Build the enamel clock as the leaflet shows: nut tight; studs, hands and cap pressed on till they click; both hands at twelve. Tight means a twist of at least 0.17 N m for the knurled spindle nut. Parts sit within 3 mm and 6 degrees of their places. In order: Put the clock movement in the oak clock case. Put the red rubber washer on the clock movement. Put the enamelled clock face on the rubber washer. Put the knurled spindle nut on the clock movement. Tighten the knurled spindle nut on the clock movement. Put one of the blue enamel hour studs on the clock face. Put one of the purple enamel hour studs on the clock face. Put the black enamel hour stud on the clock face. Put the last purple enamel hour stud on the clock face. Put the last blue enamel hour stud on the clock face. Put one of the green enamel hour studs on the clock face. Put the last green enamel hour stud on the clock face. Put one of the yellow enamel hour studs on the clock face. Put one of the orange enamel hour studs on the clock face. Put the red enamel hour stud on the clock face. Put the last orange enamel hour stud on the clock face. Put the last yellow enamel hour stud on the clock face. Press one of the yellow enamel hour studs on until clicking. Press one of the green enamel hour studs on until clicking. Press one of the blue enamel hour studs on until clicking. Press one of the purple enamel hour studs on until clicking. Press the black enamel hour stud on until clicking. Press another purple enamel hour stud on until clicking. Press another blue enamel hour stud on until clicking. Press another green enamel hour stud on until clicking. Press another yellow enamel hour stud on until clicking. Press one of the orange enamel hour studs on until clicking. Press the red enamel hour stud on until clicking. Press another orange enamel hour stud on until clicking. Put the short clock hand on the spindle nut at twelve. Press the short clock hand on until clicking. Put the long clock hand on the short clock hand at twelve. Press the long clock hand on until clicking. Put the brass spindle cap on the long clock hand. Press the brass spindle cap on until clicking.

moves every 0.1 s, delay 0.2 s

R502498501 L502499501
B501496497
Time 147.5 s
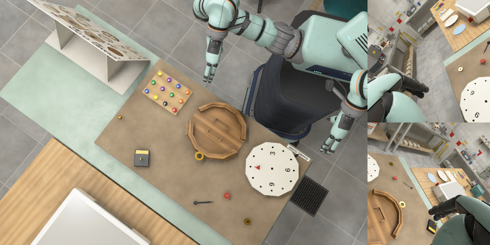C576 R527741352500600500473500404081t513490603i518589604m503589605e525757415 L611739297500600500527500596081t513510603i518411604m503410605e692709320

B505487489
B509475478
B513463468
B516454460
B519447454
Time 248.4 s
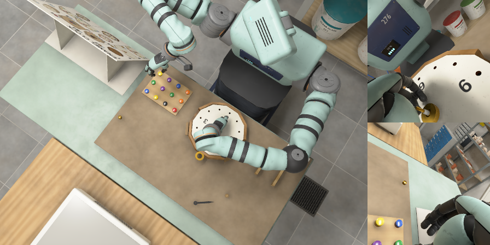C576 R481787366500600500403500475024t512521605i518557605m503558606e468750438 L539811317500600499456499410024t513486590i513435591m505463562e594764282

hold
hold
hold
L502499501500500501500t500499500i500502500
Lt501496500i501505500
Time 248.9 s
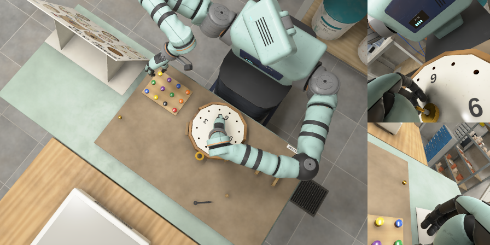C576 R481787366500600500403500475024t512521605i518557605m503558606e468750438 L539811317501600500494500400024t513486590i513435591m505463563e605770277

hold
Lt500496500i500505500
Lt500498500i500505500
Lt500498500i500505500
Lt501497500i501505500
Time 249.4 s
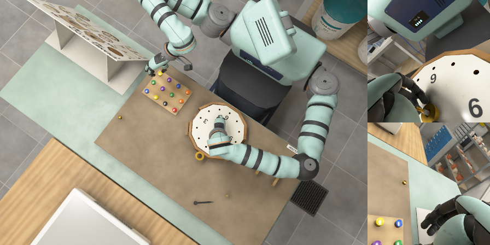C576 R481787366500600500403500475024t512521605i518557605m503558606e468750438 L539811317500600500494500400017t514482590i514441591m505463563e605771277

Lt501497500i501505500
Lt500496500i500500501
Lt500496500i500499500
Lt500494498i501508497m500500499
Lt501486494i503517491m500500497
L501499500500503500500t503479489i505523485
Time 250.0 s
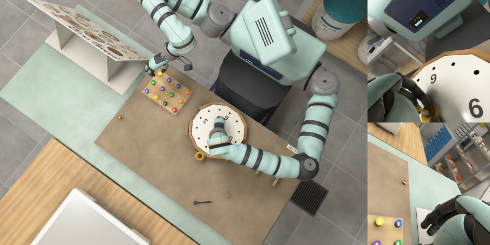C576 R481787366500600500403500475024t512521605i518557605m503558606e468750438 L539811317500600500494500400011t514478591i515445592m505463563e605771277

L501499500500520500500t502478488m500500497
L500499500500540501500m500500497
L500499500500550500500t502478488
L501499501500552500500t502477487i505523484m500500497
L502499502500553500500
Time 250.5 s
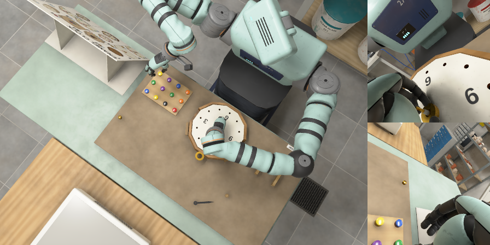C576 R481786366500600500403500475024t512521605i518557605m503558606e468750438 L539811317500600500464500407010t515477591i515446592m505463559e598767280

L502499501499553500500m500500497
L502499501499552500500
L503499501500553500500
L503499501500553500500m500500498
L503499501499553500500
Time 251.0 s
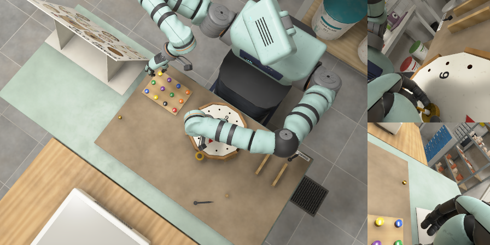C576 R481787366500600500403500475024t512521605i518557605m503558606e468750437 L539811317499600501401499489010t516477591i515446592m505463556e581748298

L503499501499553500500
L502499500499553500500m500499498
L503499500500553500500
L503499500500552500500
L503499500500552500500
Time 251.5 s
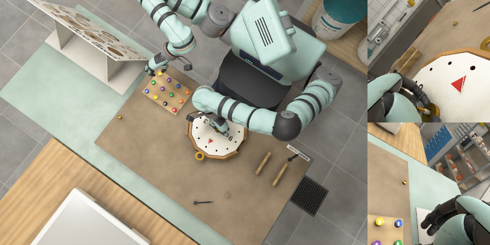C576 R481787366500600500403500475024t512521605i518557605m503558606e468750437 L539811317500600500437500577010t516477591i515446592m505462553e584735304

L503499500500553500500e525492485
L502498500500553500500
L502498499500552500500
L502499499500553500500
L503499499500553500500
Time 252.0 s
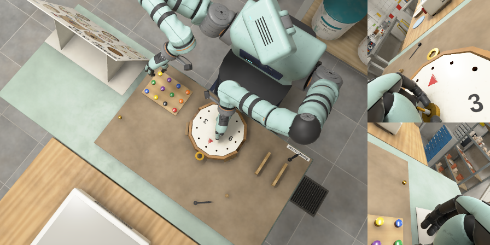C576 R481787366500600500403500475024t512521605i518557605m503558606e468749437 L539811316500600500521500598010t516477591i515446592m505462553e594731298

L503499499501552501500
L503499499501553501500
L504500499501553500500
L503500499501550500500
L503499499501532501500
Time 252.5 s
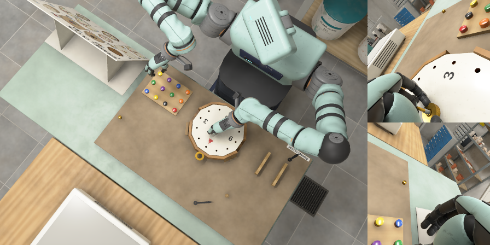C576 R481787366500600500403500475024t512521605i518557605m503558606e468750437 L538811316501600499593499536010t516477591i515446592m505462552e616736285

L503499498501512502500
hold
L503499499501500500500
hold
hold
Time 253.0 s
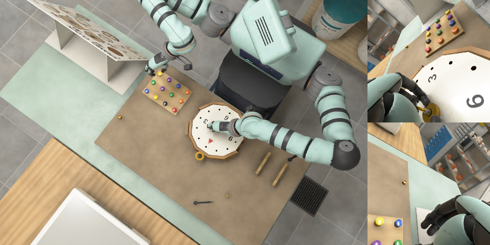C576 R481787366500600500403500475024t512521605i518557605m503558606e468750437 L538811316500600499599500487010t516477591i515446592m505462552e623740282

Lt500480490i504520488
Lt499492497i501508497
Lt500501500i501500500
Lt500502500i500499500
Lt500503500i500498500
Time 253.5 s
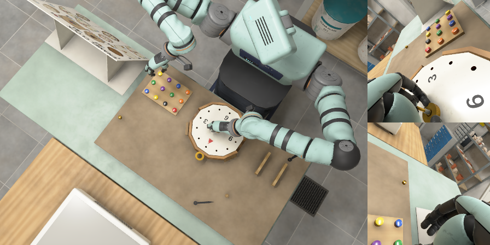C576 R481787366500600500403500475024t512521605i518557605m503558606e468749437 L538811316500600499599500487010t516477591i515446592m505462552e623740282

Lt500503500
L501499501t499505500i499495499m500500501
Lt498508500i498490499m500501504
Li498490498m500502506
Lt498504499i499495499m500501506
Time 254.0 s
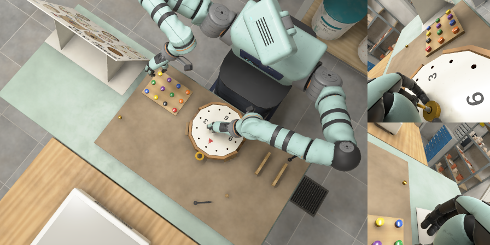C576 R481786366500600500403500475024t512521605i518557605m503558606e468750438 L539811316500600500599500487017t516481591i514441592m505462553e623740282

L502499501500498500500i500499500m500500505
L503499500500481500500i500502500m500500504
L503498500500462500500
L502498501500453500500i500501500
L501498501499450501500
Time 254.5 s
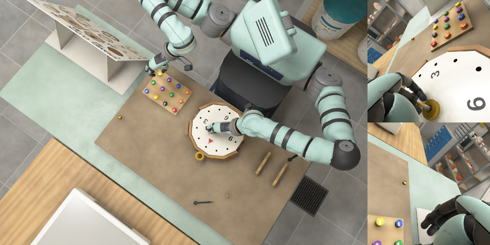C576 R481786366500600500403500475024t512521605i518557605m503558606e468750438 L539811315501600500600499507025t514486590i513434591m505464561e623739282

L500498501499450501500
L500498501499451500500
L501498501499450500500
L501498501499450500500
L502498501499451499500
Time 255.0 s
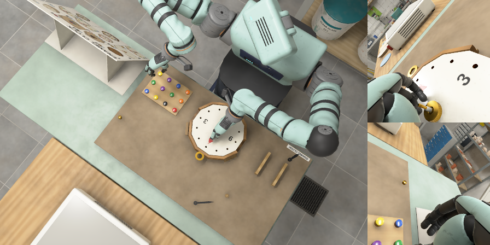C576 R481787366500600500403500475024t512521605i518557605m503558606e468750437 L539811316500600501546499589025t514486590i513435591m505464562e601732294

L502499501500451499500
L501499501500450500500
L501499501499450500500
L502499501499451499500
L501499501500454500500
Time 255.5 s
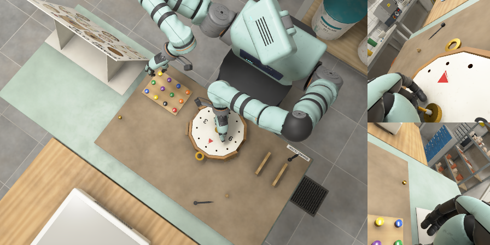C576 R481787366500600500403500475024t512521605i518557605m503558606e468750437 L539811316500600500455500589025t514486590i513435591m505464562e585734303

L501499501500471500500
L502499500500490500500
hold
hold
L501498501t500499500i500502500
